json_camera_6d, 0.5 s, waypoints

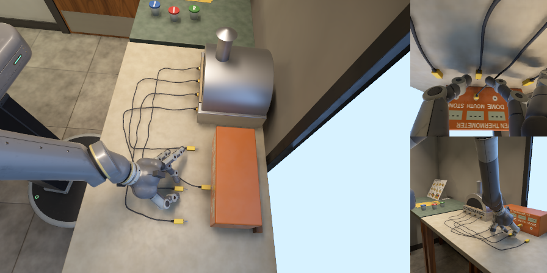R -99 164 699, 52 37 77, -1 -90 44, 29, tips 0 -27 176, 30 125 157, 0 25 178, -30 122 159. Camera 738, 9 -45 -89
{"arm": {"position": [-0.099, 0.164, 0.699], "rotation": [-0.857, 0.235, 0.460, -0.010, -0.898, 0.440], "gripper": 0.029, "thumb": [0.000, -0.027, 0.176], "index": [0.030, 0.125, 0.157], "middle": [0.000, 0.025, 0.178], "ring": [-0.030, 0.122, 0.159]}}

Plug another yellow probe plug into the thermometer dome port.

{"arm": {"position": [-0.099, 0.166, 0.706], "rotation": [-0.857, 0.234, 0.460, -0.010, -0.898, 0.440], "gripper": 0.029, "thumb": [0.000, -0.028, 0.176], "index": [0.030, 0.125, 0.157], "middle": [0.000, 0.025, 0.178], "ring": [-0.030, 0.125, 0.157]}}
